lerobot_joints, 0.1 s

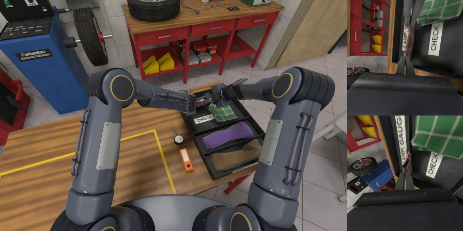R joints 4 51 -10 79 44 33 17, 654 -183 117, 44 48 -76, -75 -26 -60, 4. L joints -21 63 12 83 -97 32 26, 623 -84 119, 65 -15 -74, -75 -27 -60, 3. Torso joints 571. Base. Head 0 52. Camera 49 -1 757, 61 0 -79, 0 -100 0
{"right_j1.pos": 4.1, "right_j2.pos": 50.8, "right_j3.pos": -9.7, "right_j4.pos": 79.0, "right_j5.pos": 44.1, "right_j6.pos": 33.2, "right_j7.pos": 17.0, "right_grip.pos": 3, "left_j1.pos": -21.3, "left_j2.pos": 63.0, "left_j3.pos": 12.1, "left_j4.pos": 83.5, "left_j5.pos": -97.4, "left_j6.pos": 32.5, "left_j7.pos": 26.1, "left_grip.pos": 3, "t1.pos": 570.6, "forward.pos": 0.0, "left.pos": 0.0, "turn_left.pos": 0.0, "pan.pos": 0.1, "tilt.pos": 52.1}

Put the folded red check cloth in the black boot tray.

{"right_j1.pos": 3.8, "right_j2.pos": 50.6, "right_j3.pos": -11.0, "right_j4.pos": 80.7, "right_j5.pos": 43.2, "right_j6.pos": 33.3, "right_j7.pos": 17.8, "right_grip.pos": 0, "left_j1.pos": -21.3, "left_j2.pos": 63.6, "left_j3.pos": 12.4, "left_j4.pos": 84.6, "left_j5.pos": -96.8, "left_j6.pos": 31.7, "left_j7.pos": 26.7, "left_grip.pos": 0, "t1.pos": 570.2, "forward.pos": 0.0, "left.pos": 0.0, "turn_left.pos": 0.0, "pan.pos": 0.1, "tilt.pos": 52.1}
